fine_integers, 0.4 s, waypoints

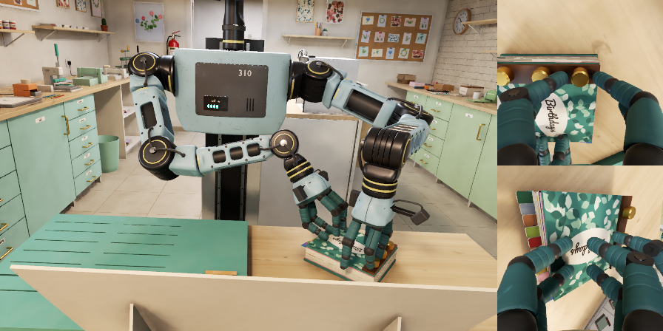R 390 248 59, 39 51 -76, 47 61 64, 14, tips 19 -15 131, 19 15 131, -19 15 131, -19 -15 131. L 485 291 61, 0 -1 -100, 76 -65 1, 26, tips 19 21 131, 19 -21 131, -19 -56 131, -19 56 131. Base. Camera 1062 39 441, -94 2 -33, 0 100 4
39024,24808,5877,8894,26118,9535,1440,1857,-1544,13052,1857,1517,13063,-1857,1528,13085,-1857,-1497,13092,48533,29089,6052,28449,13112,-38,2598,1877,2118,13081,1857,-2100,13083,-1857,-5598,13066,-1857,5611,13097,0,0,0

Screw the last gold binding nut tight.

39193,24726,4760,8917,26166,9426,2887,1856,-2998,13378,1857,1470,13056,-1857,1437,13076,-1857,-3459,13463,50157,28680,6052,20195,23984,-45,2596,1882,2111,13084,1857,-2124,13078,-1857,-5648,13060,-1857,5629,13087,5,11,2
